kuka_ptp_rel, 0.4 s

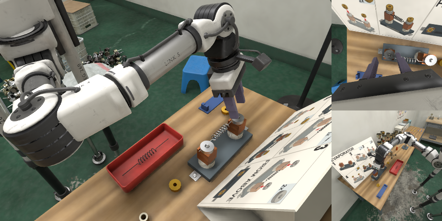R joints 29 100 -80 107 86 -89 70, 733 217 117, 31 7 -95, 16 -99 -2, 50. Torso joints 531. Camera 870 -199 527, -48 53 -70, 80 60 -10

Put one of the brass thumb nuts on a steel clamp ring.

PTP_REL {A1 -9.20, A2 0.65, A3 -0.66, A4 -4.92, A5 7.81, A6 -4.49, A7 13.31}
SET_torso({t1 -1.4})
